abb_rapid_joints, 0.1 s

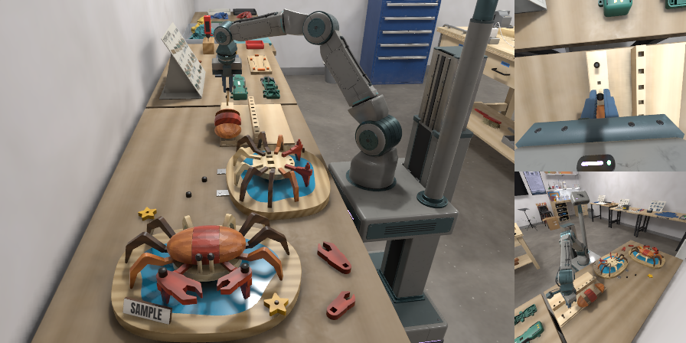R joints 54 35 22 70 -24 71 64, 507 -432 111, -1 -21 -98, -100 6 0, 12. Torso joints 392. Base. Camera 594 1050 593, -12 -86 -50, -99 14 0
MoveAbsJ [53.6,35.2,22.1,70.1,-24.0,71.4,64.2], vmax, fine, tool0;
g_MoveTo 11.5;
Set_torso [392.0];
Set_base [0.0,0.0,0.0];

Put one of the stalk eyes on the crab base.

MoveAbsJ [53.1,29.2,22.4,77.0,-22.5,70.7,66.2], vmax, fine, tool0;
g_MoveTo 0.1;
